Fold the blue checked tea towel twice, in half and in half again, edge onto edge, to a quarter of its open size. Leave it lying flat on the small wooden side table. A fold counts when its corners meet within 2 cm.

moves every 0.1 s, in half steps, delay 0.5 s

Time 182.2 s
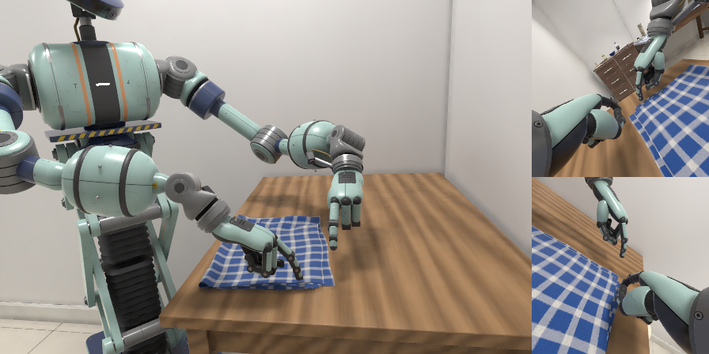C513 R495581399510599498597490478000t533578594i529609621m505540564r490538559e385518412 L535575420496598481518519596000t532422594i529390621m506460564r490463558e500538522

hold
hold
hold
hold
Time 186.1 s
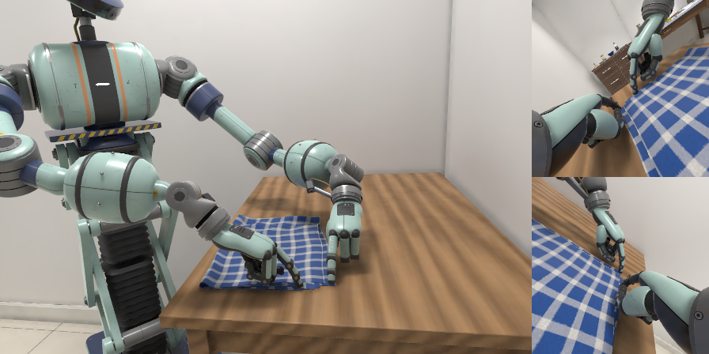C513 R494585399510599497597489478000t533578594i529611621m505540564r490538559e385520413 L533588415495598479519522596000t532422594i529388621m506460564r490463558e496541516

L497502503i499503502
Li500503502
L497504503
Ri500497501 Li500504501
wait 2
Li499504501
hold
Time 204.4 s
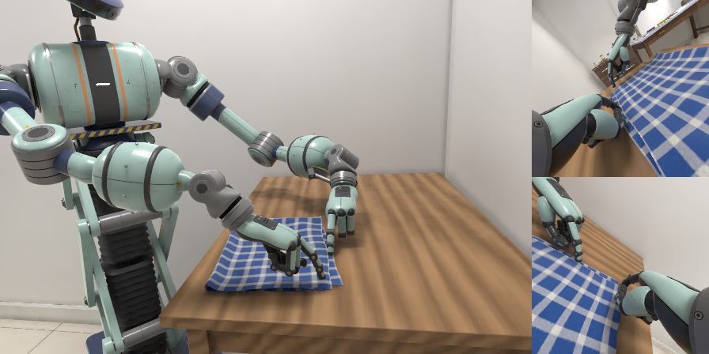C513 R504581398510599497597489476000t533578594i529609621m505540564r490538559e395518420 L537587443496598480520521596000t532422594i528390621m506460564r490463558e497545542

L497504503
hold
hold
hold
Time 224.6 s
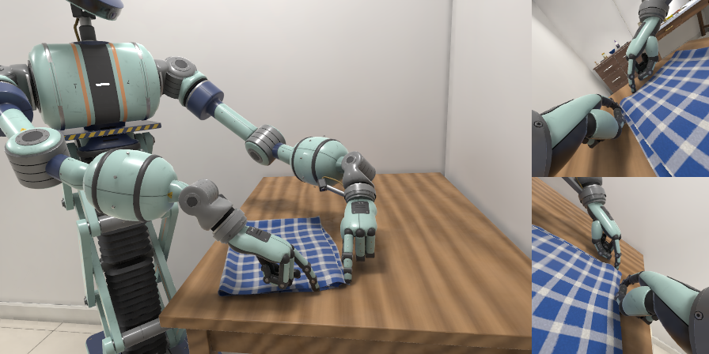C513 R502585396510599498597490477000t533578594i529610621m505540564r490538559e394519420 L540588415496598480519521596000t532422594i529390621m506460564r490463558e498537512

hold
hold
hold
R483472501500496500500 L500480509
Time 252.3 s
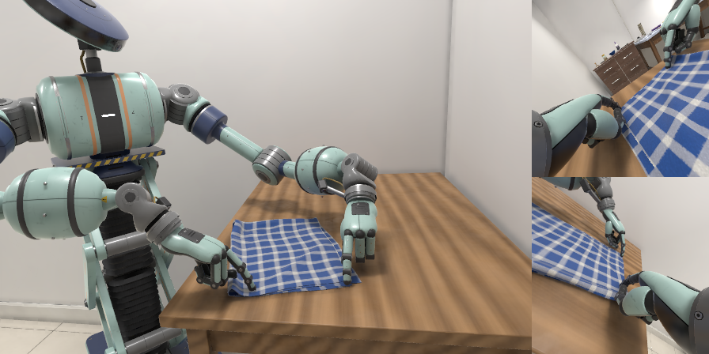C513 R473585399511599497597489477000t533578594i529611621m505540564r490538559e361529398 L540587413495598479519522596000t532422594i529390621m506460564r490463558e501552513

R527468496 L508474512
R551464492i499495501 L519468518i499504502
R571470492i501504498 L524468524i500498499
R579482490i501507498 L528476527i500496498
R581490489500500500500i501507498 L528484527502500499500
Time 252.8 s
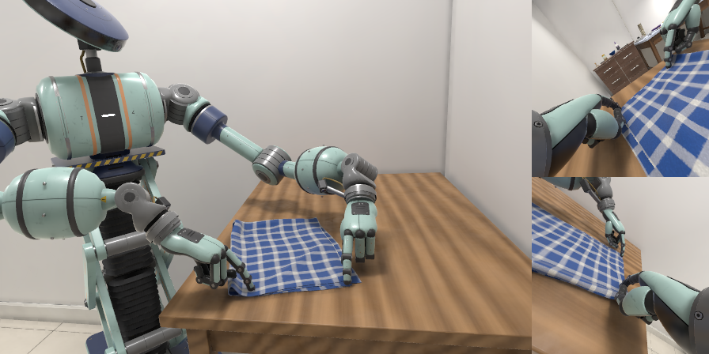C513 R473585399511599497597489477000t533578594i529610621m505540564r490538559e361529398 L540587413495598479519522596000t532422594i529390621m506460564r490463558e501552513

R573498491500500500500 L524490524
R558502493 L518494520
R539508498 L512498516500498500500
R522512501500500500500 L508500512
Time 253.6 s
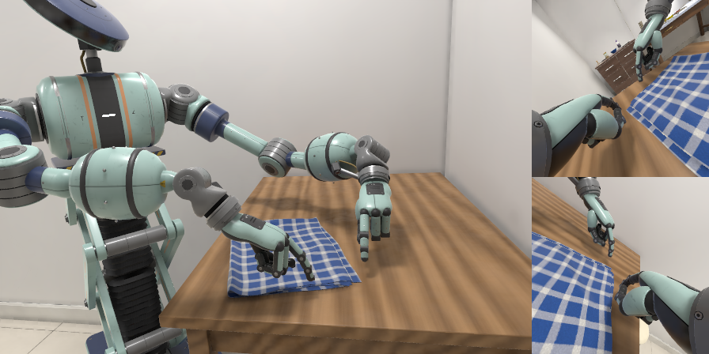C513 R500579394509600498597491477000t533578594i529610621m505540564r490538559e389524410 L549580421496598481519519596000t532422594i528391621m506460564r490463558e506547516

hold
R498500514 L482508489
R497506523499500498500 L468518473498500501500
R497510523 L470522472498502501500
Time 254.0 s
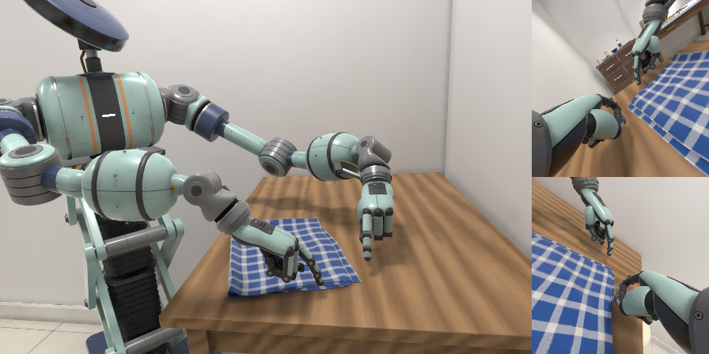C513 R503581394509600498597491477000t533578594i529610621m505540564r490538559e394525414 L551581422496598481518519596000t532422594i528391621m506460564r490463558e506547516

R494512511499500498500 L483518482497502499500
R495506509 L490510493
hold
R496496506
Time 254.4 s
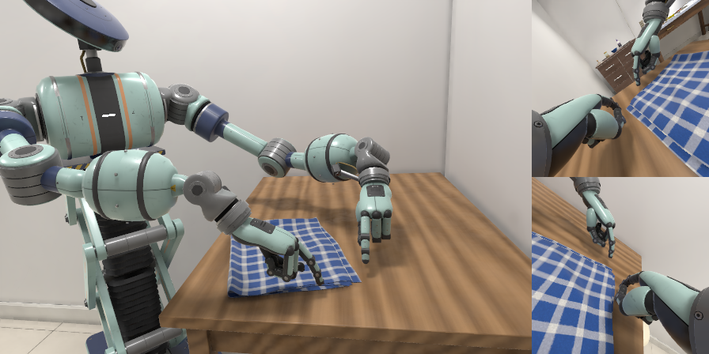C513 R504581395509600498597491477000t533578594i529610621m505540564r490538559e394525414 L548582420496598481518520596000t532422594i528391621m506460564r490463558e505548516

hold
L497498503
R495500504 L496502502
R495504504 L496504500
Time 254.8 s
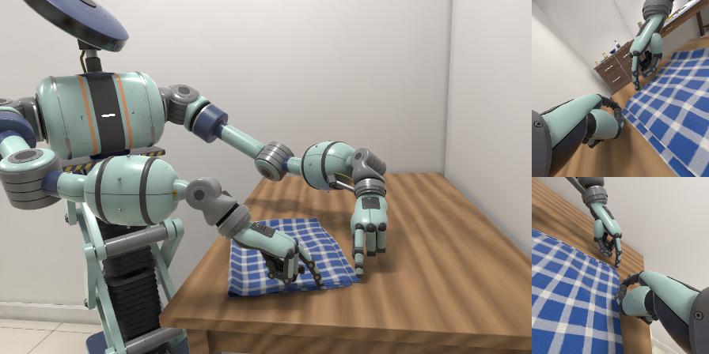C513 R504583397510599497597489477000t533578594i529610621m505540564r490538559e393527414 L546586416496598480520520596000t532422594i528391621m506460564r490463558e503549512

R495504504 L496504502
L496502502
R495498504
R495500504 L497500503
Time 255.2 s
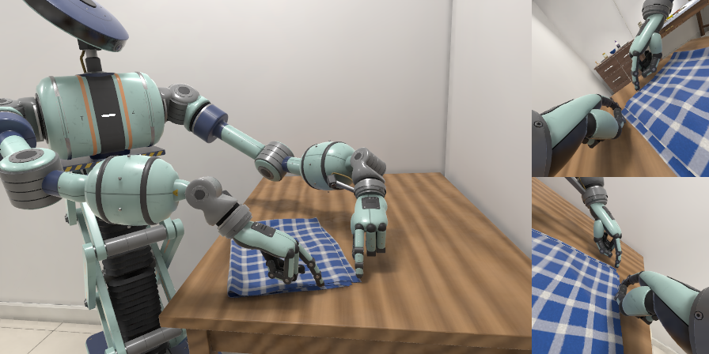C513 R504583397510599497597489477000t533578594i529610621m505540564r490538559e393527414 L546586416496598480519521596000t532422594i528391621m506460564r490463558e503549513

L497500503
hold
R495500504 L496500502
Li501500501
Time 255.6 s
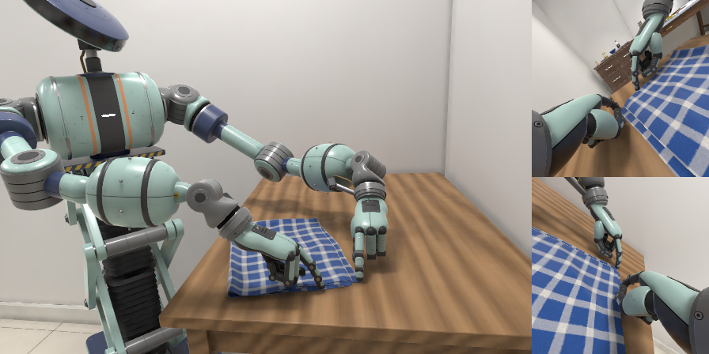C513 R504585397510599497597489477000t533578594i529610621m505540564r490538559e394527415 L545587415496598480519521596000t532422594i528391621m506460564r490463558e503549512

L495500504
hold
hold
Li500502500
Ri501500500
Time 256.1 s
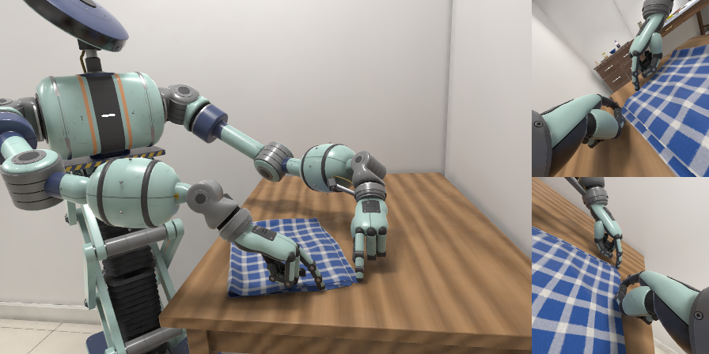C513 R504585396510599497597489478000t533578594i529610621m505540564r490538559e394528415 L546588415496598479519521596000t532422594i528390621m506460564r490463558e503549511

L497500503
R496498506 Li500503501
R498498505 L497500503
R499498507 Li499503501
R499498507
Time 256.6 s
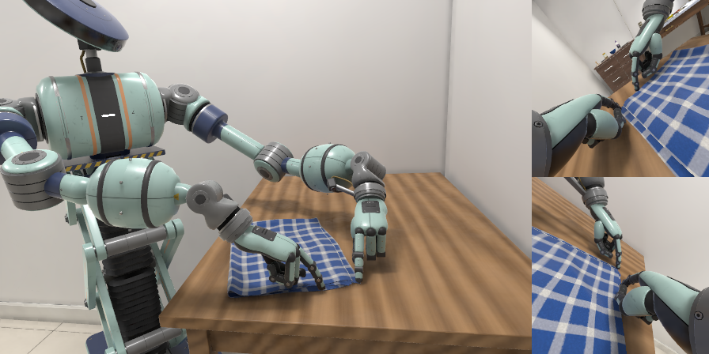C513 R504585397511599497597489478000t533578594i528610621m505540564r490538559e394528415 L545588415496598479519521596000t532422594i529389621m506460564r490463558e503550512

R501498506 Li499504501
R501498506 L497500503
R499498507 Li499504502
Ri499499500
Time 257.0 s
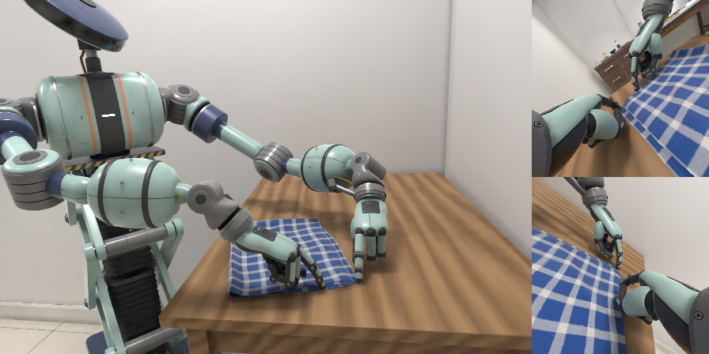C513 R505585397511599497597489477000t533578594i529610621m505540564r490538559e394528415 L545588415496598479519521596000t532422594i529389621m506460564r490463558e503550512

R495498504
L497502503
hold
Ri500500501
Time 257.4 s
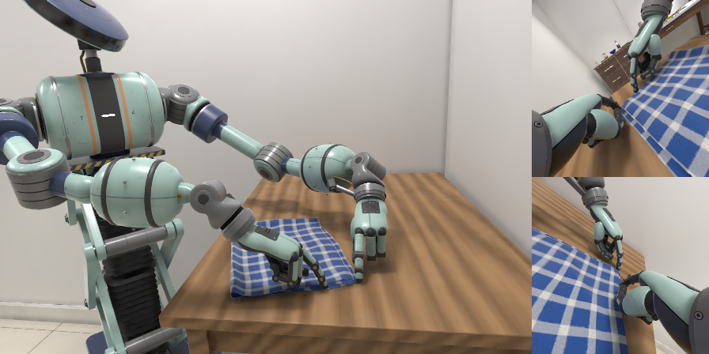C513 R506585397511599497597489477000t533578594i529610621m505540564r490538559e395528416 L545588415496598479519521596000t532422594i529390621m506460564r490463558e503550511

Li500503501
R495496504 L497500503
R498488505500500500500
R502480508501500497500
R511482510499502494500 L498502505
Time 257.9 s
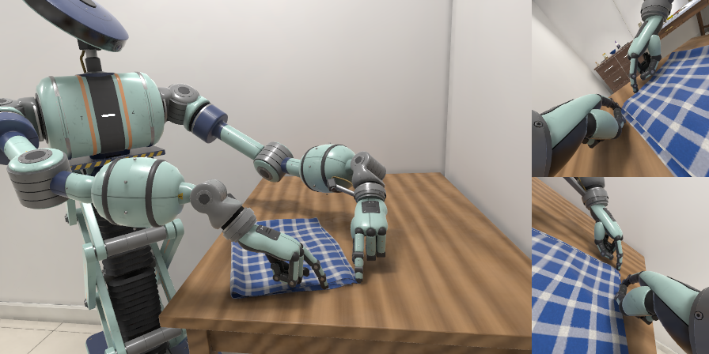C513 R506585397511599497597489478000t533578594i529610621m505540564r490538559e396528417 L545588415496598479520521596000t532422594i529390621m506460564r490463558e503550511

R518492511498504490500
R522502514497504488500i500500499
R519508513497504488500 L497500503
R511510510496502491500
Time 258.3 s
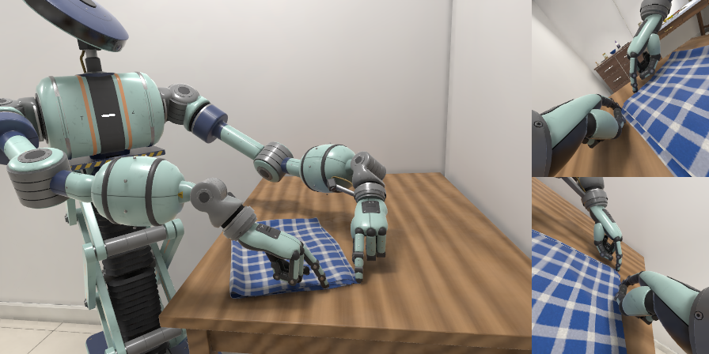C513 R506584397511599497597489478000t533578594i529610622m505540564r490538559e396527417 L545588415496598479519521596000t532422594i529390621m506460564r490463558e503550511

R502508510497502495500
R497502508
hold
Li499503501
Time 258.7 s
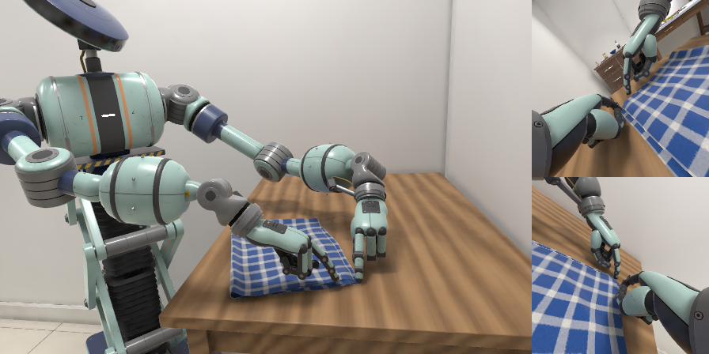C513 R511583398517598496595483476000t533578594i529609622m505540564r490538559e398528419 L545588415496598479519521596000t532422594i529390621m506460564r490463558e503550511

hold
hold
R494500505
R494504505
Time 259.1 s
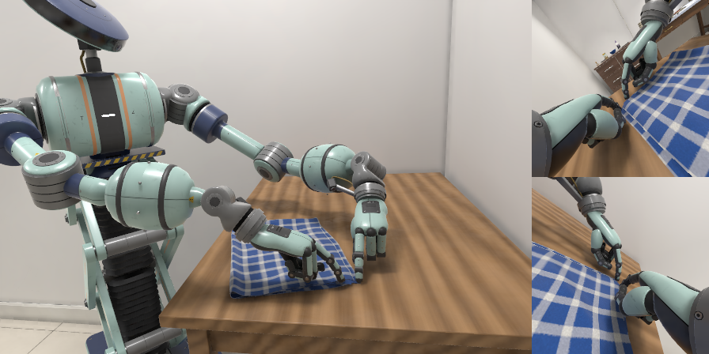C513 R514585399521598495594478475000t533578594i529610621m505540564r490538559e399530421 L545588415496598479519521596000t532422594i529390621m506460564r490463558e503549511

R494504507
hold
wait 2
R493498508
hold
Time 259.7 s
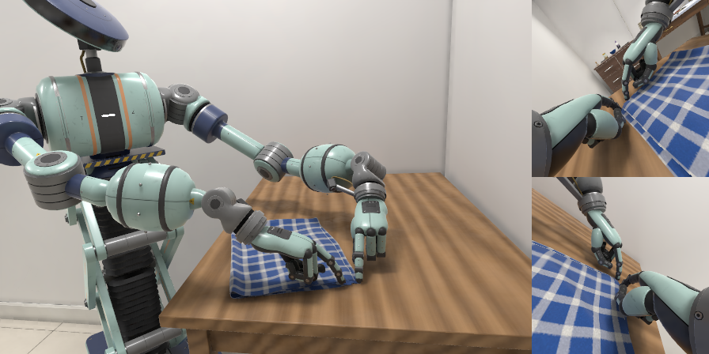C513 R514586399521598495594478475000t533578594i529610621m505540564r490538559e399530421 L545588415496598479520521596000t532422594i529390621m506460564r490463558e503549511

R492498506
R492498506
hold
Ri500500501
hold
R494498507
hold
R495498509
R496498511
R498498510
hold
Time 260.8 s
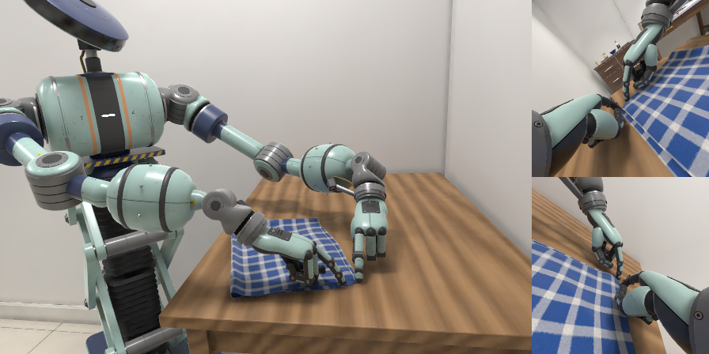C513 R514586399522597495594478475000t533578594i529610621m505540564r490538559e400531422 L545588415496598479520521596000t532422594i529390621m506460564r490463558e503549511

R495498509
Ri501499500
R493496508i501499499
R493496508
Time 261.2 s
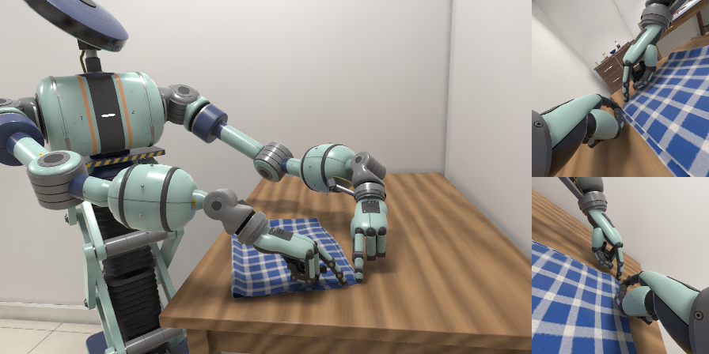C513 R515586399522597495594477475000t533578594i528610622m505540564r490538559e400530422 L545588415496598479520521596000t532422594i529390621m506460564r490463558e503549511

hold
hold
hold
Ri500500501 Li500502501
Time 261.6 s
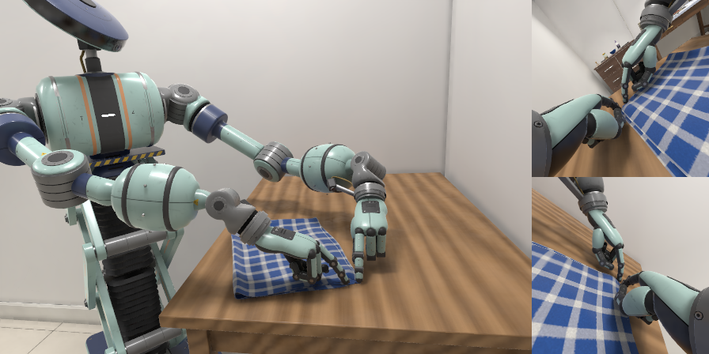C513 R516586400522597495594477474000t533578594i528610622m505540564r490538559e401530423 L545588415496598479520521596000t532422594i529390621m506460564r490463558e503549511

R493498508
hold
R492500506
hold
Ri500499500
hold
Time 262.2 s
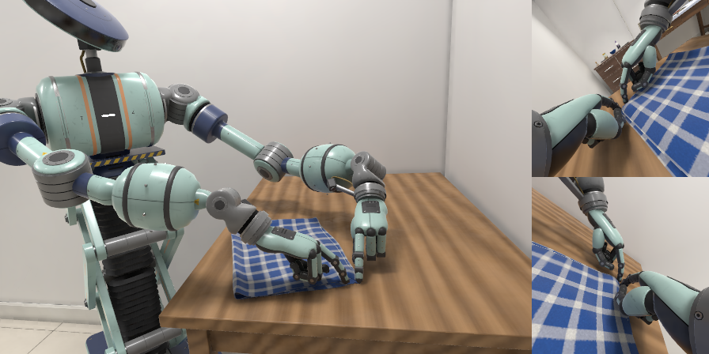C513 R516586400522598495594478474000t533578594i529610621m505540564r490538559e402530424 L545588415496598479520521596000t532422594i529390621m506460564r490463558e503549511

hold
L503484507
Ri499499501 L509466516502498499500
R491500509 L517460523i500501500
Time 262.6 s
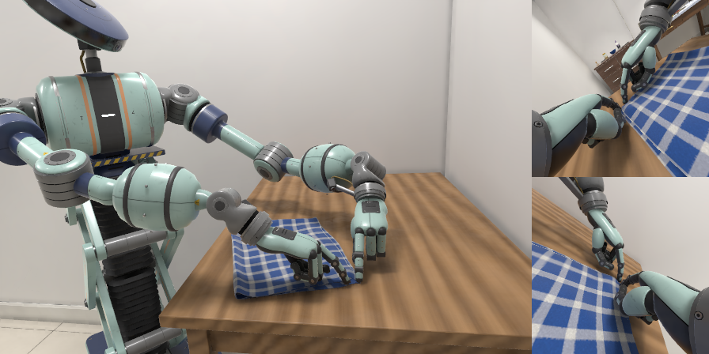C513 R516587400522597495594477475000t533578594i529610621m505540564r490538559e402530424 L545587415496598479519521596000t532422594i529390621m506460564r490463558e503549511

L522470529i500499499
L522480529i500498499
L515488524
Ri500498501 L507492515
hold
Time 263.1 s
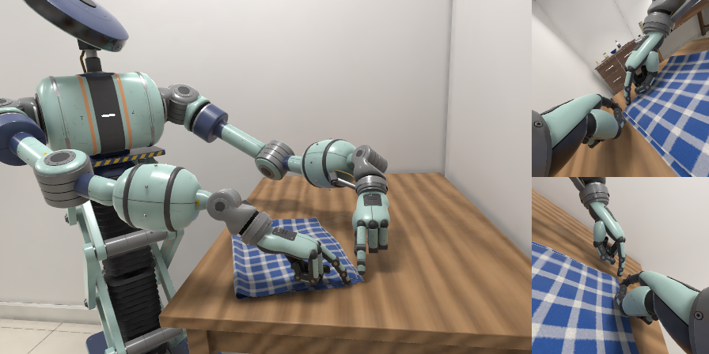C513 R516587400522597495594477475000t533578594i529611621m505540564r490538559e402530424 L547583417497598480519520596000t532422594i529392622m506460564r490463558e504548512

Ri500497501 L497498503
hold
hold
Ri501497501
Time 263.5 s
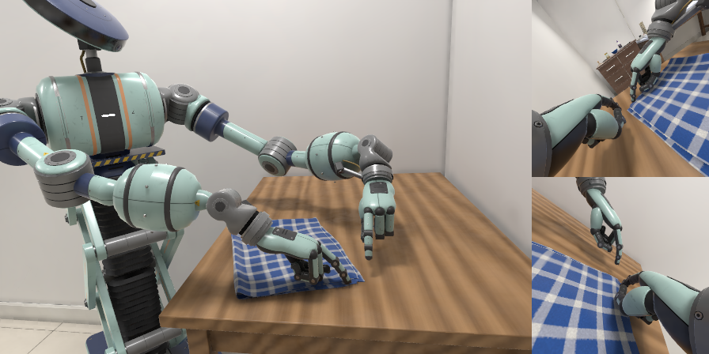C513 R516587400522597495594477475000t533578594i528611621m505540564r490538559e402530424 L552580422497598480519520596000t532422594i529391621m506460564r490463558e506546515

L497500503
L496500502
L496500502
Ri500496501
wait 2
R483480501
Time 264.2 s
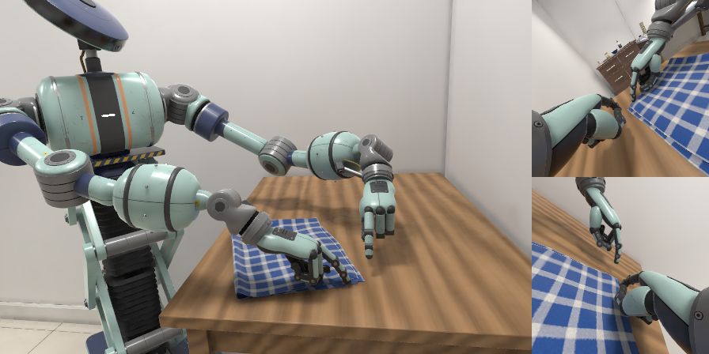C513 R516587400522597495594477475000t533578594i529611621m505540564r490538559e402530424 L552580422496598480519520596000t532422594i529390621m506460564r490463558e506546515

R472464493499500503500
R464462479i500499500
R461472472i500502499
R466484474i500503499
R474492481
R483496492
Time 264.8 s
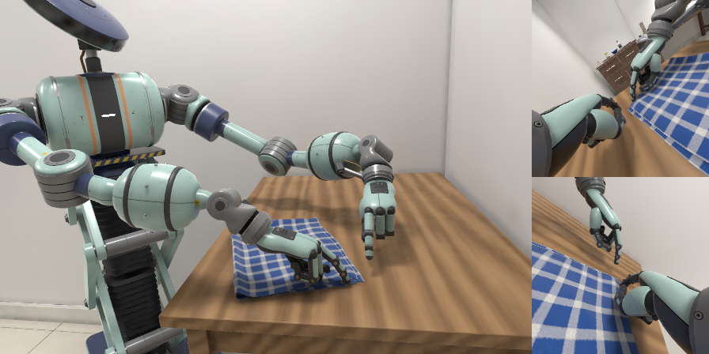C513 R516586399522597495594477474000t533578594i529608622m505540564r490538559e401530423 L552580422496598480519520596000t532422594i529390621m506460564r490463558e506546515

R490498502
hold
hold
R507500521 L490502498
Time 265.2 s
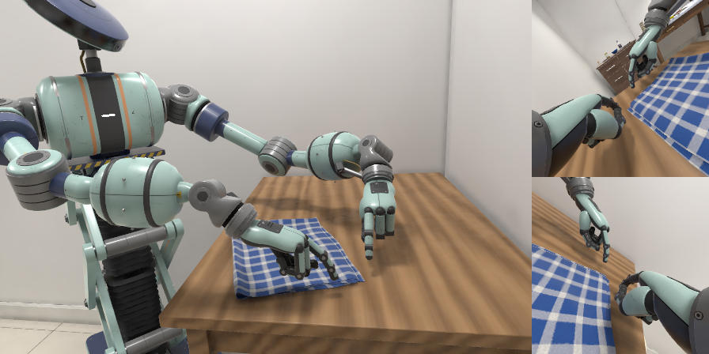C513 R510580393521598494594478475000t533578594i529609621m505540564r490538559e395528416 L552580422496598480519520596000t532422594i529390621m506460564r490463558e506546515

R522504534 L482506490
R528508542 L480512485
R524510537 L482516484499500503500
R516512530 L483518486
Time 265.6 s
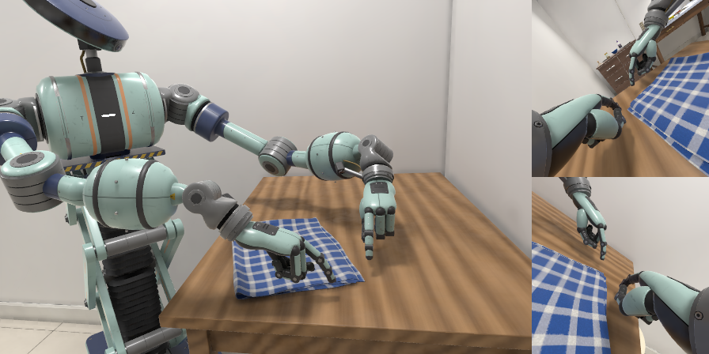C513 R508580391521598494594478475000t533578594i529610621m505540564r490538559e393528415 L552580422496598480519520596000t532422594i529390621m506460564r490463558e506546515

R505514520 L486516489
L492508497
R492498510
L495498504
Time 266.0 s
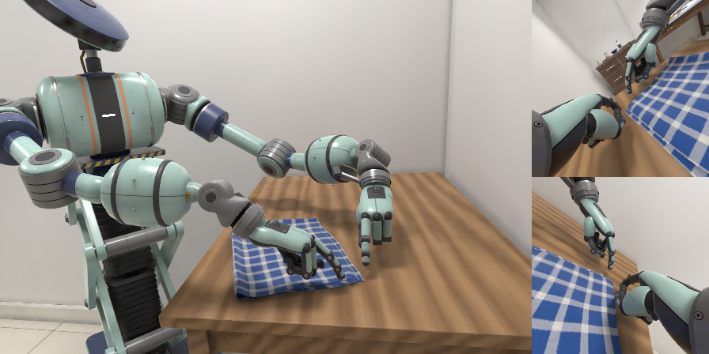C513 R514582397521598495594478475000t533578594i529610621m505540564r490538559e398529420 L549582419496598480519520596000t532422594i529390621m506460564r490463558e505547514

hold
L497498503
R491500504 L496502502
R493502503 L496506500
